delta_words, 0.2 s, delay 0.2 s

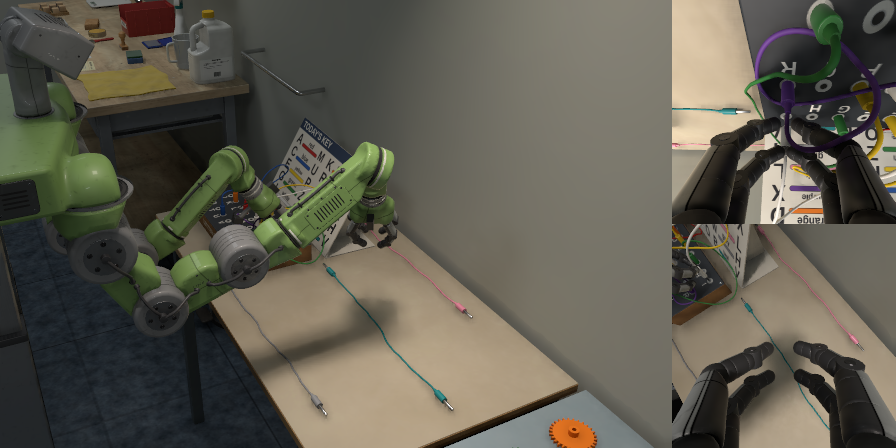R 89 830 1426, 6 89 46, 99 0 -13, 21, tips 18 -18 146, 18 18 147, -18 19 147, -18 -19 146. L -117 951 1678, 52 81 26, -45 0 89, 10, tips 18 15 147, 18 -12 146, -18 -6 147, -18 11 147. Base. Camera 1051, 0 49 87, 100 -1 0

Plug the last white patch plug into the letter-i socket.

R right 0 open 1i500500500m500500500r500499500 L down 17 tipnear 2 tipleft 5 close 1t500500500i500501500m500511495r500489496 B500500500
